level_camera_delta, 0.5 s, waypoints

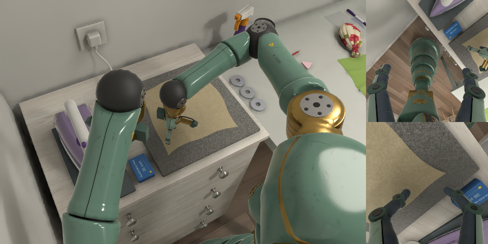R 16 769 493, 0 100 1, -26 1 -96, 40, tips 0 -26 96, 0 25 97. L -64 534 296, 0 100 0, 27 0 96, 83, tips 0 50 96, 0 -49 97. Camera 1642, 5 82 57, 100 -6 0

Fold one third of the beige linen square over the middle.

R500551493499488501501t500500500i500500499
